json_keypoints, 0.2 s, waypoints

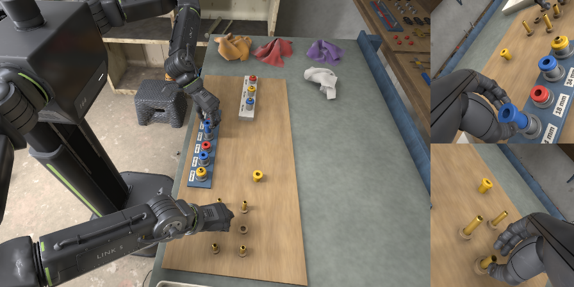R 518 -281 918, 9 5 -99, 88 47 10, 18, tips 13 24 104, 20 55 105, 5 54 105, -8 34 55, -18 33 50. L 451 30 958, 4 -2 -100, -87 49 -5, 23, tips 13 -21 104, 20 -57 105, 6 -57 105, -8 -35 47, -18 -35 43. Base. Camera 554 -509 1539, -9 61 -79, 99 12 -2
{"right": {"points": [507.9, -287.1, 1037.1, 501.8, -290.3, 915.8, 535.2, -272.3, 919.6], "thumb": [12.9, 24.1, 104.0], "index": [19.9, 55.4, 105.1], "middle": [5.1, 54.3, 104.9], "ring": [-8.3, 34.0, 55.3], "little": [-18.0, 32.9, 50.0]}, "left": {"points": [445.9, 32.4, 1077.5, 431.7, 40.1, 956.6, 469.6, 19.1, 958.6], "thumb": [13.0, -20.8, 104.3], "index": [20.2, -56.6, 105.3], "middle": [5.6, -57.3, 104.9], "ring": [-8.2, -35.3, 47.1], "little": [-18.2, -34.7, 42.9]}, "base": [0.0, 0.0, 0.000]}

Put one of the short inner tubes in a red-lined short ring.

{"right": {"points": [508.3, -287.3, 1030.2, 503.4, -289.8, 909.0, 534.4, -273.0, 912.6], "thumb": [12.9, 28.1, 103.0], "index": [19.9, 53.4, 104.1], "middle": [5.1, 52.3, 103.9], "ring": [-8.3, 34.0, 54.3], "little": [-18.0, 32.9, 49.0]}, "left": {"points": [446.2, 32.4, 1070.9, 438.6, 36.4, 950.4, 463.5, 22.6, 951.7], "thumb": [14.4, -33.9, 101.2], "index": [19.1, -49.6, 103.5], "middle": [5.4, -51.4, 103.0], "ring": [-8.3, -34.6, 47.6], "little": [-17.9, -34.8, 42.9]}, "base": [0.1, 0.1, 0.000]}
